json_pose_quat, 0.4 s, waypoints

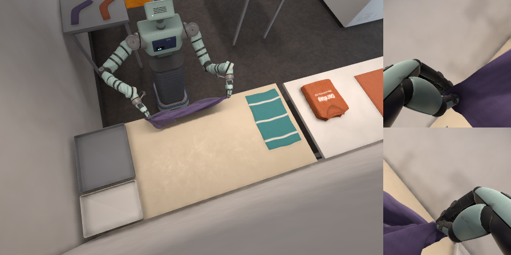R 655 -266 253, 51 16 -85, 81 24 53, 0, tips 15 39 102, 18 44 105, 6 43 104. L 667 324 260, 52 -10 -85, -84 16 -53, 0, tips 16 -36 103, 19 -48 106, 7 -45 105. Base. Camera 1217 -166 1430, -32 13 -94, 31 95 3
{"right": {"position": [0.655, -0.266, 0.253], "rotation": [0.162, 0.572, 0.772, 0.224], "gripper": 0.000, "thumb": [0.015, 0.039, 0.102], "index": [0.018, 0.044, 0.105], "middle": [0.006, 0.043, 0.104]}, "left": {"position": [0.667, 0.324, 0.260], "rotation": [0.174, -0.614, 0.741, -0.211], "gripper": 0.000, "thumb": [0.016, -0.036, 0.103], "index": [0.019, -0.048, 0.106], "middle": [0.007, -0.045, 0.105]}, "base": [0.000, 0.000, 0.000]}

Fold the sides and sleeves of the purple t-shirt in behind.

{"right": {"position": [0.711, -0.268, 0.230], "rotation": [0.171, 0.555, 0.776, 0.244], "thumb": [0.017, 0.066, 0.086], "index": [0.016, 0.024, 0.093], "middle": [0.004, 0.036, 0.100]}, "left": {"position": [0.723, 0.324, 0.236], "rotation": [0.190, -0.610, 0.735, -0.227], "thumb": [0.017, -0.064, 0.086], "index": [0.016, -0.025, 0.093], "middle": [0.004, -0.034, 0.098]}}
